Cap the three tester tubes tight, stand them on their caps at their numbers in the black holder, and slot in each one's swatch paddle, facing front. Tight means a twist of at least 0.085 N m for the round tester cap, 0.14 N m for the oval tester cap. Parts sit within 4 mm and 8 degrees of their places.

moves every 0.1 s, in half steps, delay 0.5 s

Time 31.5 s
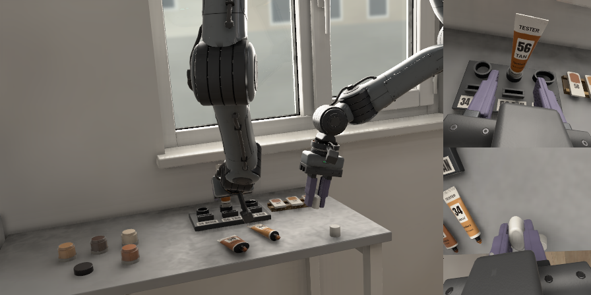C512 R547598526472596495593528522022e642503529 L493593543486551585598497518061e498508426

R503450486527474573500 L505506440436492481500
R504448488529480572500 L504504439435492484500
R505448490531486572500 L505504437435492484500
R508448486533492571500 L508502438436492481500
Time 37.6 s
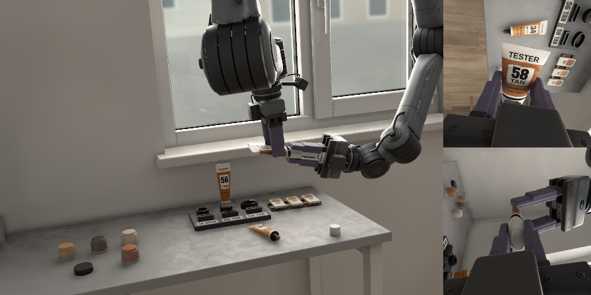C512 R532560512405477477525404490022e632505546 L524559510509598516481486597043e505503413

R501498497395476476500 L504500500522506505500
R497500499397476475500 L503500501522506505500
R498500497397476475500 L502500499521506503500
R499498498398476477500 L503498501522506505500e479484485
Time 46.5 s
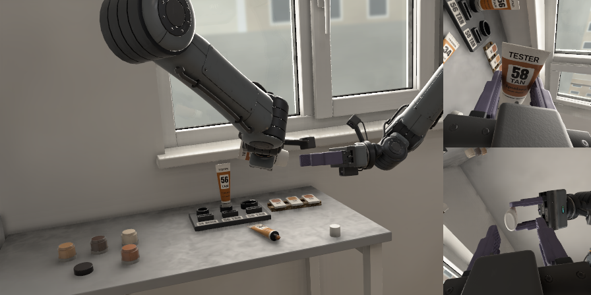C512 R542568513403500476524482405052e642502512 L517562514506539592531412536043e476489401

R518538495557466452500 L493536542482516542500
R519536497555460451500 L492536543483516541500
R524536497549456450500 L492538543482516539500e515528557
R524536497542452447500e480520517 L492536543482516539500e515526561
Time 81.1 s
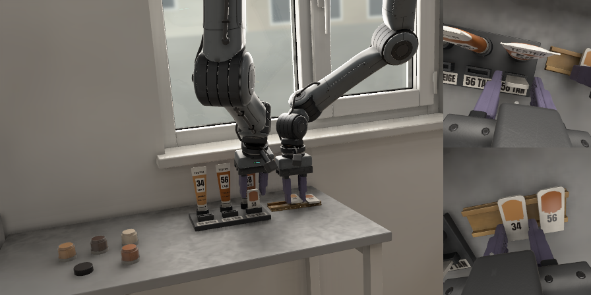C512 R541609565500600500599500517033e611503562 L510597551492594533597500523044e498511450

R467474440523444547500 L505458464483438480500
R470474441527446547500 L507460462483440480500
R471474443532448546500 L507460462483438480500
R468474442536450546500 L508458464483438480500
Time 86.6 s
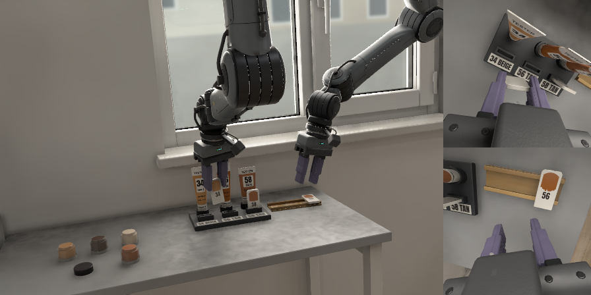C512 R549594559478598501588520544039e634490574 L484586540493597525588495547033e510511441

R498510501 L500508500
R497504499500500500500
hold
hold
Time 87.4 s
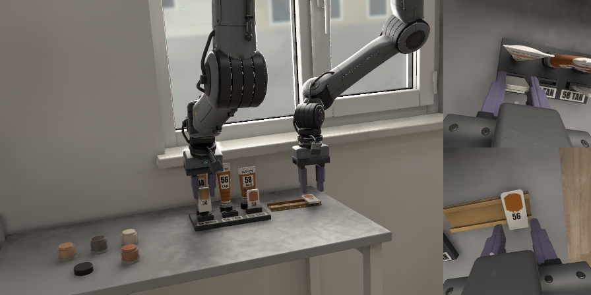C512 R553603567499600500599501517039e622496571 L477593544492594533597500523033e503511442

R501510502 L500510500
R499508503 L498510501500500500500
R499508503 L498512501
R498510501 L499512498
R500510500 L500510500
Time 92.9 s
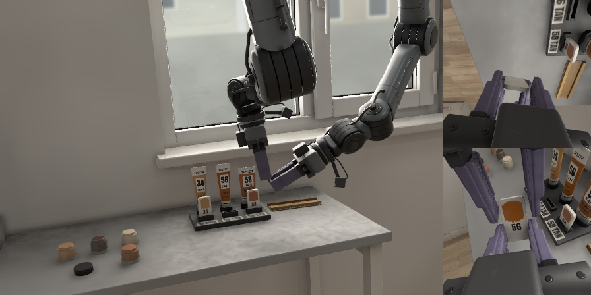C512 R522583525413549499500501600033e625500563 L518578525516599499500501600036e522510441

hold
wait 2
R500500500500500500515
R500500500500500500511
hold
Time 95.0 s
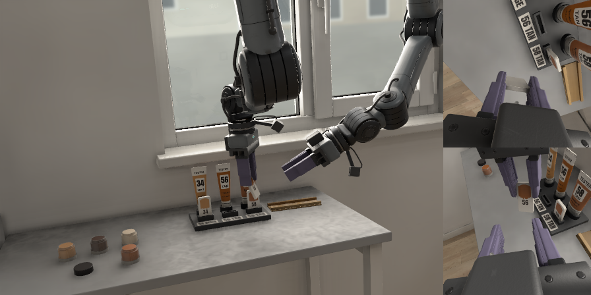C512 R532576525413550499500501600044e634495566 L507583532503600506542493591033e516511442

R519478500 L477516531515552516500
R514486500 L487524520509532511500
R509490499 L494526509505514504500
R504494500 L497520502
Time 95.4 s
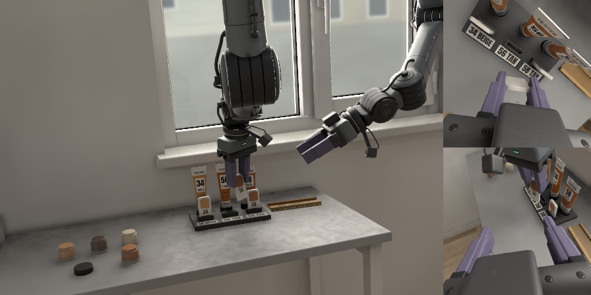C512 R542565525413550499500501600075e644487570 L500586541494598520580493559033e507511442

R503496501 L498510501500502500500
hold
R500500500 L500500500
hold
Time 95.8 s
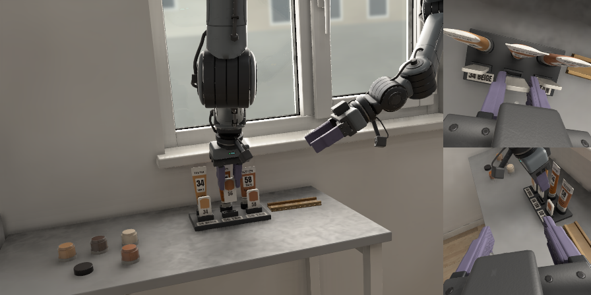C512 R547560525413550499500501600075e648483572 L494590547492594532597500525033e499511443

hold
hold
hold
L497504499
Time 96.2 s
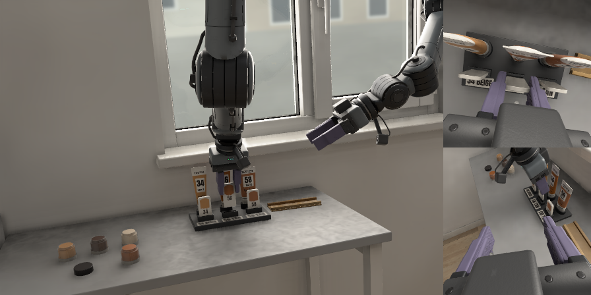C512 R548558525413550499500501600075e649482572 L494592548493594533597500522033e499511444

L497508499
L498510501
L500510500
L500510500
L499510498
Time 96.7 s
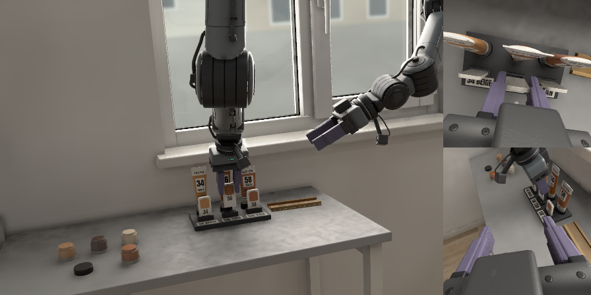C512 R547559525413549499500501600075e649482572 L494593548493594533597500523033e499511444

L500510500
L500508500
L500510500
L500510500
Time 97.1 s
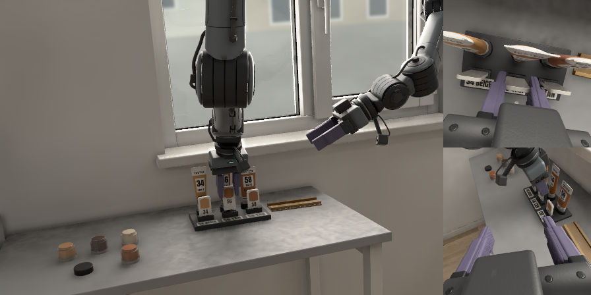C512 R547559525413549499500501600075e649482572 L494594548493594533597500523033e499511444

L500510500
L500508500
hold
L500502500
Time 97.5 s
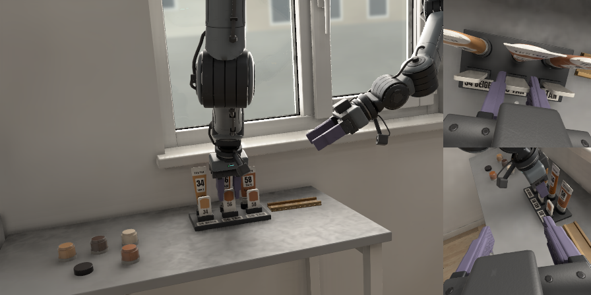C512 R547559525413549499500501600075e649482572 L493597547493594533597500523033e499511445

hold
hold
L500500500500498500514
L500500500500498500511
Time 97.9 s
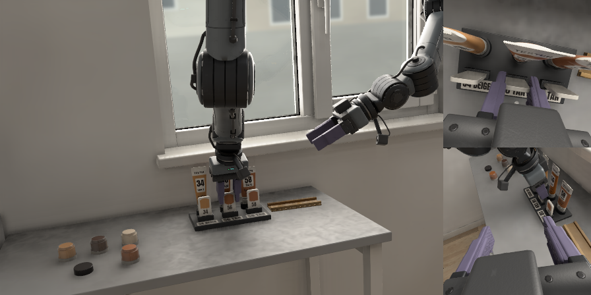C512 R547559525413549499500501600075e649482572 L493599547493594533597500523033e499511446

hold
hold
hold
hold
L500496500
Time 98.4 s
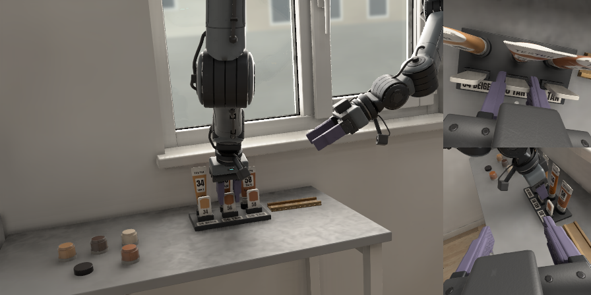C512 R547559525413549499500501600075e649482572 L493599547492594533597500523033e499511446

L501480494
L503464486500502500531
L506452475
L506446465
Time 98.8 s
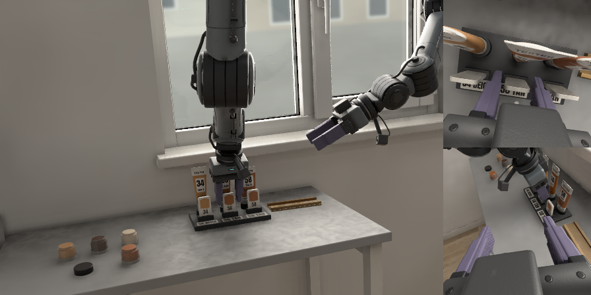C512 R547559525413549499500501600075e649482572 L493599547492594533597500523044e499511446

L510442449
L513442435
L517448433
L515454441
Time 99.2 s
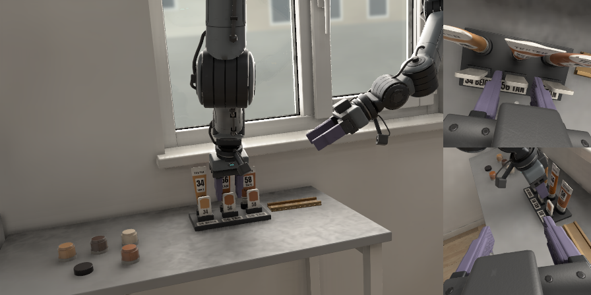C512 R548559525413549499500501600075e649482572 L494595546493594533597500523044e499511443

L509468459
L506480472
L504488483
L504494491
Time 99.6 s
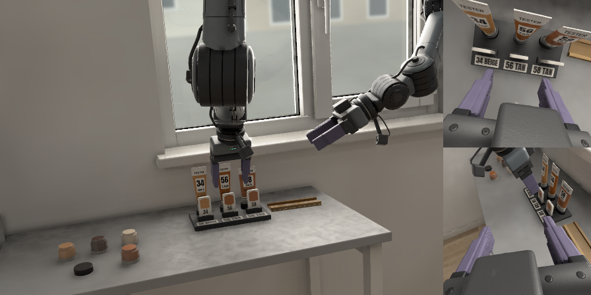C512 R547559525413549499500501600075e649482572 L496582535493594533597500523075e498509429

L502498496
hold
hold
hold
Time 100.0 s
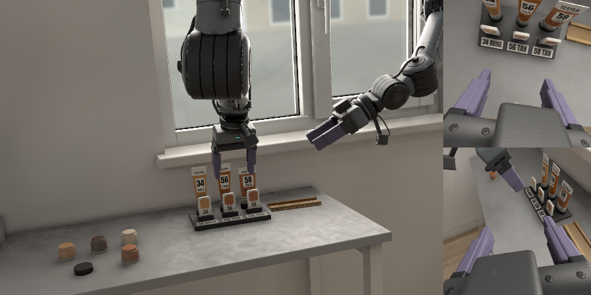C512 R547559525413549499500501600075e649482572 L499574526493594534597500523075e496505419

hold
hold
hold
hold
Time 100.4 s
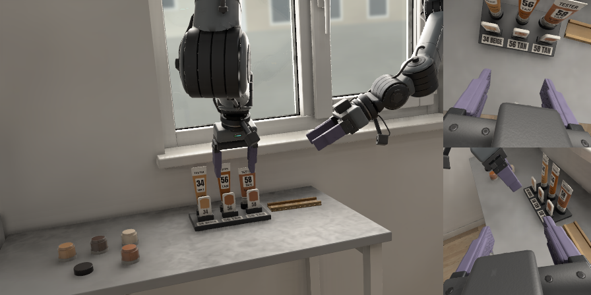C512 R547559525413549499500501600075e649482572 L499573524493594533597500523075e496504417

hold
hold
hold
hold
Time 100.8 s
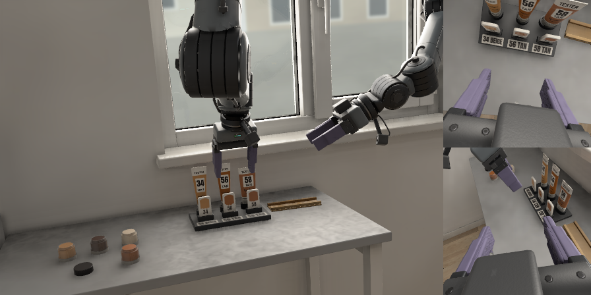C512 R547559525413549499500501600075e649482572 L499573524493594533597500523075e496504417

hold
hold
hold
hold
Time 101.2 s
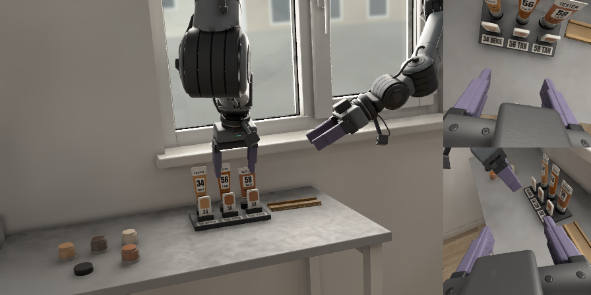C512 R547559525413549499500501600075e649482572 L499574524493594533597500523075e496504417

done
